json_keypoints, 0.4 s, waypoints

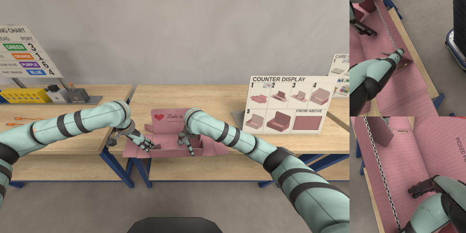R 426 -53 893, -32 -19 -93, 81 46 -37, 81, tips 13 -10 103, 17 89 104, 3 90 105. L 403 180 924, -13 43 -89, -27 85 45, 24, tips 46 -87 63, 22 -120 83, 3 -129 85. Base. Head 0 37. Camera 138 0 1375, 72 0 -70, 0 -100 0
{"right": {"points": [464.2, -29.8, 1004.1, 385.6, -75.9, 911.3, 467.0, -30.0, 874.0], "thumb": [12.8, -9.9, 103.3], "index": [17.4, 89.2, 104.2], "middle": [3.5, 89.8, 104.8]}, "left": {"points": [418.6, 127.7, 1031.0, 396.8, 198.5, 934.1, 408.7, 160.8, 914.0], "thumb": [46.2, -87.5, 62.6], "index": [22.5, -119.7, 82.7], "middle": [3.5, -129.2, 85.3]}, "base": [0.0, 0.0, 0.000], "head": [0.002, 0.649]}

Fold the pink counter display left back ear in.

{"right": {"points": [468.4, -28.7, 990.5, 386.4, -76.3, 901.5, 465.9, -30.3, 860.5], "thumb": [10.9, -2.9, 105.3], "index": [17.6, 90.7, 103.6], "middle": [5.6, 111.7, 98.8]}, "left": {"points": [453.8, 185.1, 1027.7, 437.6, 257.3, 930.6, 445.9, 218.9, 910.7], "thumb": [45.7, -87.8, 62.8], "index": [22.1, -120.6, 81.5], "middle": [3.2, -128.6, 85.0]}, "base": [-0.1, 0.0, 0.000], "head": [0.008, 0.650]}
